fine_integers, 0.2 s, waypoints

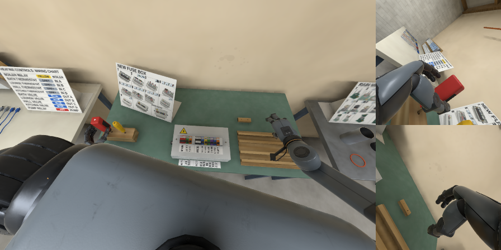R 508 -310 1053, 54 -15 -83, 76 51 40, 60, tips 17 9 124, 27 85 125, 6 85 125, -13 40 67. L 243 563 1010, 97 23 5, 24 -97 -4, 69, tips 17 -4 124, 27 -89 125, 6 -89 125, -16 -89 121. Base. Head 17 63. Camera 111 19 1627, 44 13 -89, 29 -96 0
50833,-30987,105331,13058,21991,2077,5975,1657,878,12386,2704,8503,12488,560,8502,12469,-1309,4008,6660,24344,56333,101045,-20296,-1965,-21155,6884,1708,-390,12378,2741,-8908,12507,560,-8939,12460,-1640,-8939,12087,0,0,0,2980,10976

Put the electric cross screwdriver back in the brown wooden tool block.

50829,-30988,105329,13060,21992,2080,5975,1668,873,12387,2665,8445,12507,560,8558,12466,-1322,4034,6590,22765,55956,101239,-20271,-1954,-21177,6871,1705,-425,12380,2717,-8994,12499,560,-9002,12455,-1633,-8961,12087,1,2,1,2978,10974
